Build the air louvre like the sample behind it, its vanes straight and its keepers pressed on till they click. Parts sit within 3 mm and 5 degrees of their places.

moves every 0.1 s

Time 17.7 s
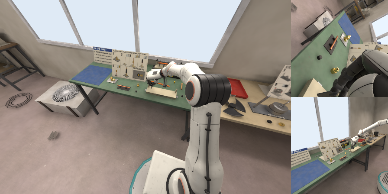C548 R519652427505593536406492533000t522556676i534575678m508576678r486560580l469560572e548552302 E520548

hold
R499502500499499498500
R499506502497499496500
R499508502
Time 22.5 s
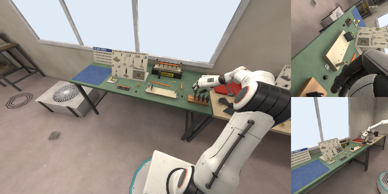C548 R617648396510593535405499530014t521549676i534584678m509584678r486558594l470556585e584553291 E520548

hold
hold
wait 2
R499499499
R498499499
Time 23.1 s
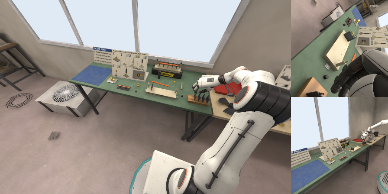C548 R617648396511593534405500530014t521549676i534584678m509584678r486558594l470556585e584553291 E520548

hold
hold
hold
R501509499
R501518499
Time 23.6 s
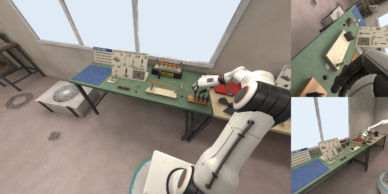C548 R617649396511593534405500530014t521549676i534584678m509584678r486558594l470556585e584554291 E520548

R501521498
R500517499
R499514499
R498513499
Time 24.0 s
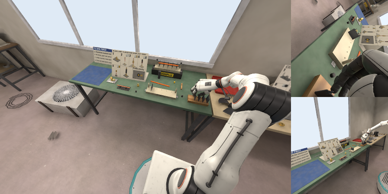C548 R617658396510593534405500530014t521549676i534584678m509584678r486558594l470556585e586556293 E520548

R498508499
hold
hold
hold
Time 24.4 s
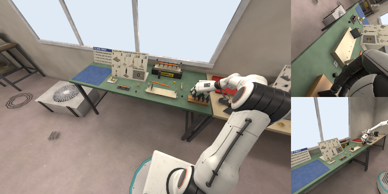C548 R617660396511593534405500530014t521549676i534584678m509584678r486558594l470556585e586556293 E520548

Rt500502500i500498500m500497500
Rt500504500i500496500m500495500
Rt500504500i500496500m500495500
Rt500504500i500496500m500495500
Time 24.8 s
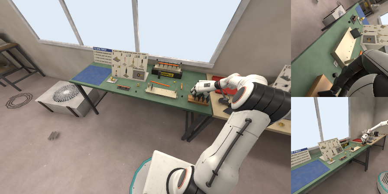C548 R617660396511593534405500530006t521552676i534581678m509579678r486558594l470556585e586556293 E520548

Rt500504500i500496500m500495500
Rt500504500i500495500m500495500
R500496499t500499500i500495500m500500499
R500484500t500502499i500499499m500497498
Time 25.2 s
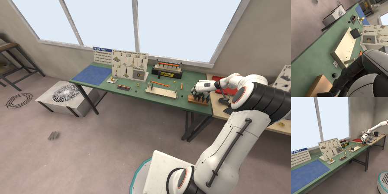C548 R617659396511593534405500530001t521554677i534576678m509576679r486558594l470556585e586556293 E520548

R498470500t501509497i499499499m500495497r500500497l500500498
R489458502t501515495i499497498m500493497r500500496l501500496
R479455505t501515495i498495498m499493497r500500496
R468460510500500501500i498494498r500500496l501501496
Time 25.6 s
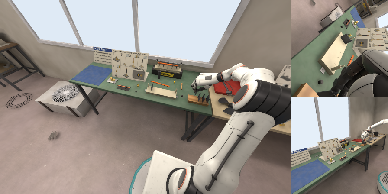C548 R612644397511593535405500530000t522556676i533576677m509575678r486557590l470556581e581551290 E520548

R459469512r500500496l501501496
R453480513500500501500r500501496
R450486514501501502500r500501496l500501497
R450492515r499501496l500501497
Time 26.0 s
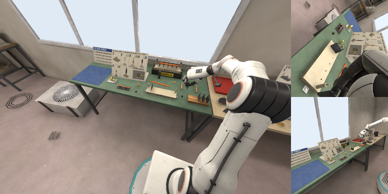C548 R591634405509593535405498531000t521556676i533576678m508575678r486558584l470557576e572546288 E520548

R449495515501500502500
R449498515501500502500r499501497l500501497
R450501514501500502500
R449503514501500502500
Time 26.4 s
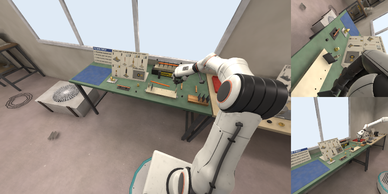C548 R569634412508594534405496532000t521556676i533576678m508575678r486559581l469559573e565545289 E520548

R449505514502500502500r500502499l500501499
R450506514
R453508514502501502500
R454511514
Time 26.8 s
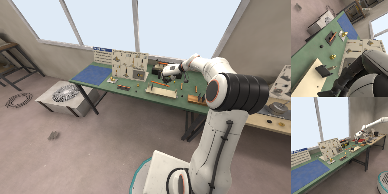C548 R547637418506593535406494533000t521556676i533576678m508575678r486560580l469559572e558545292 E520548

R456516513501500502500
R462523511
R469529509502500502500
R481529505
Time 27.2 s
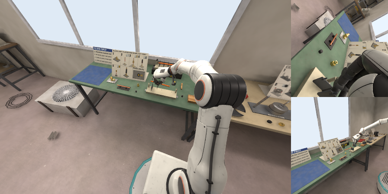C548 R532648423505594535406493533000t521556676i533576678m508575678r486560580l469559572e553549298 E520548

R494525501
R500515499
hold
hold
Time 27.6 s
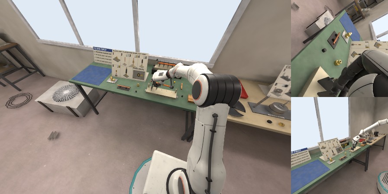C548 R531653424504593536406492533000t521556676i533576678m508575678r486560580l469559572e553551300 E520548

hold
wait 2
R502499499
Rt500513496r500501499
hold
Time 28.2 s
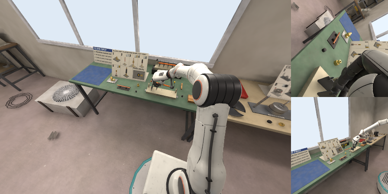C548 R531653424504593536406492533000t521556676i533576678m508575678r486561580l469559572e553551300 E520548

R501498499
hold
hold
R499501499500497497500
R497504499500495495500
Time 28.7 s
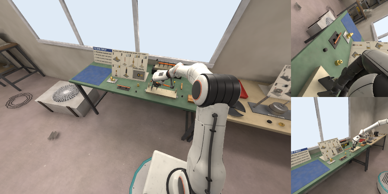C548 R531654424506593536405494530000t521556676i533576678m508575678r486561579l469560572e553551301 E520548

R497505499500495495500
R499505499
R500506499500499499500
R500507499
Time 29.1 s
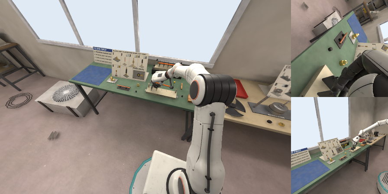C548 R530657424508593536404498527000t521556676i533576678m508575678r486561579l469560572e552553302 E520548

R500508499
R501508499
R501505498
hold
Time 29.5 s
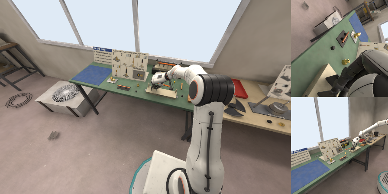C548 R530660424508593536404498527000t521556676i533576678m508575678r486561579l469560572e552554303 E520548

hold
hold
Rt500510496i500496498m500495498
Rt500503499i500499499m500498499
Rt500499500i500501500m500501500
